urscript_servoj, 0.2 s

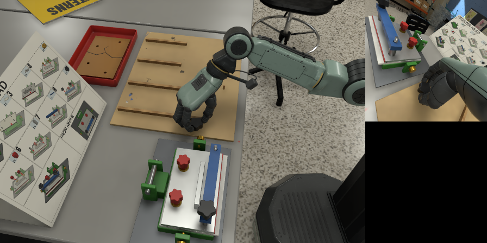R joints 13 9 101 22 -80 -36, 604 -34 950, -1 0 -100, 91 41 -1, 31, tips 20 30 148, 31 80 150, 8 81 149, -13 49 76. Torso joints 784. Base. Camera 669 587 1705, -2 -64 -77, -100 4 0
servoj([0.2347, 0.1516, 1.7605, 0.3767, -1.3943, -0.6246])
rq_move(187)
set_thumb([0.020, 0.030, 0.148])
set_index([0.031, 0.080, 0.150])
set_middle([0.008, 0.081, 0.149])
set_ring([-0.013, 0.049, 0.076])
set_torso([0.784])
set_base([0.000, 0.000, 0.0000])

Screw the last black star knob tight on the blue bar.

servoj([0.2348, 0.1522, 1.7625, 0.3767, -1.3965, -0.6237])
rq_move(220)
set_thumb([0.021, 0.043, 0.145])
set_index([0.030, 0.073, 0.148])
set_middle([0.008, 0.074, 0.147])
set_ring([-0.013, 0.049, 0.073])
set_base([0.000, 0.000, -0.0006])
